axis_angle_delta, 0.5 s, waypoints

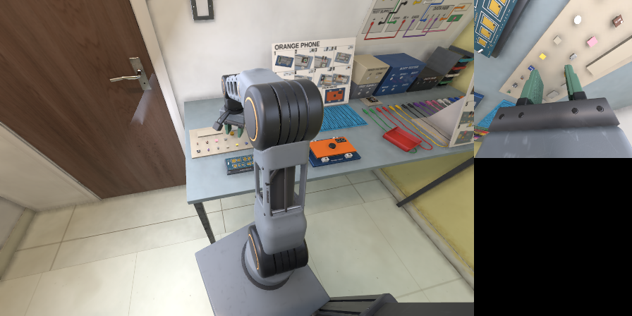R 483 -104 71, -1 0 -100, 76 65 0, 40. Base. Head -27 51. Camera 8 131 545, 56 -29 -77, -46 -89 0

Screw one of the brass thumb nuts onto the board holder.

position: 4.5 -1.0 0.5; rotation: 0.00 -0.03 1.00 20.6; gripper: 2.8
base: 0.0 0.0 0.0
head: 0.1 -0.1
